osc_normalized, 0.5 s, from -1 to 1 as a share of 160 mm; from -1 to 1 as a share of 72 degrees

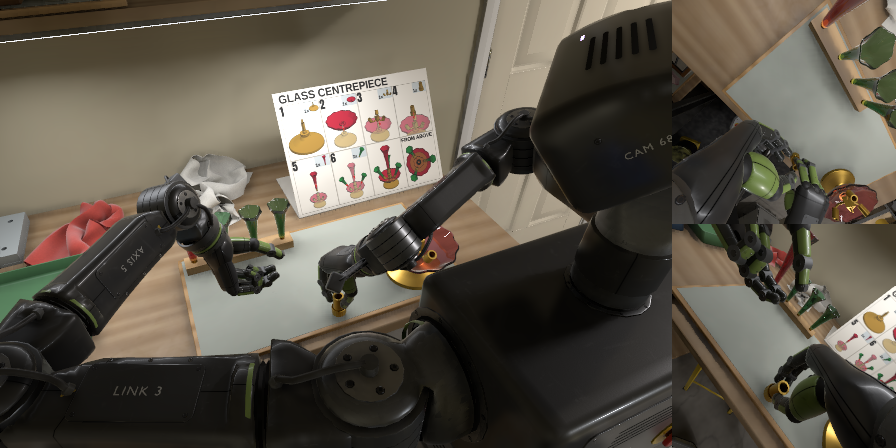R 383 103 58, 0 0 -100, 94 34 0, 13, tips 15 32 124, 24 60 126, 6 60 125, -10 40 59, -21 39 54. L 420 209 154, 3 -91 -41, 1 -41 91, 22, tips 15 -28 124, 24 -65 125, 6 -66 125, -10 -41 66, -21 -39 59. Base. Camera -135 324 700, 71 -30 -63, -39 -92 0

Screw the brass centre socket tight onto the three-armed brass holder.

[-0.013, 0.000, 0.338, 0.000, 0.000, 0.000, 1.00, 0.006, 0.028, -0.013, 0.000, -0.018, -0.007, -0.005, -0.023, -0.010, 0.000, 0.006, -0.009, -0.003, 0.008, -0.015, 0.000, 0.000, 0.000, 0.000, 0.000, 0.000, 0.54, 0.000, 0.000, 0.000, 0.000, 0.000, 0.000, 0.000, 0.000, 0.000, 0.000, 0.000, 0.000, 0.000, 0.000, 0.000, 0.000, 0.000, 0.000]
